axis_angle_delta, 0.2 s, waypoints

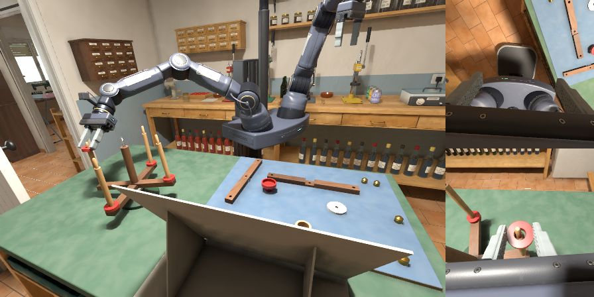R -38 -872 211, 49 -60 -63, -78 -63 0, 38. L 377 -8 469, 0 0 -100, 0 -100 0, 110. Base. Camera 766 -880 459, -74 53 -42, 61 79 -7

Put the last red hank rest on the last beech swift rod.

right position: 0.1 0.0 -0.3; rotation: 0.73 0.68 0.01 4.2; gripper: 2.9
left position: 0.0 0.0 0.0; rotation: -0.47 0.88 0.01 0.1
base: 0.0 0.0 0.0
